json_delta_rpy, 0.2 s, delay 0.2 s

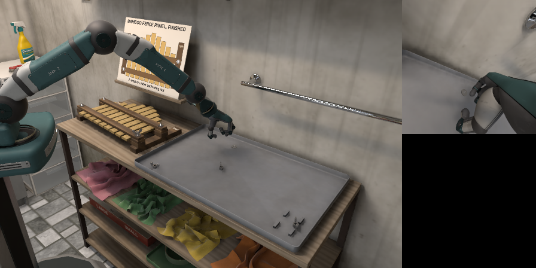R 750 89 57, -1 0 -100, 99 11 -1, 20, tips 16 22 107, 17 72 108, 6 44 74. Base. Camera 399 -974 650, 22 86 -46, 97 -25 0

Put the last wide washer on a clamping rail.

{"arm": {"position": {"x": 15.6, "y": 6.7, "z": -8.8}, "rotation": {"roll": -0.1, "pitch": 0.1, "yaw": 0.5}, "grip": 0.22}}
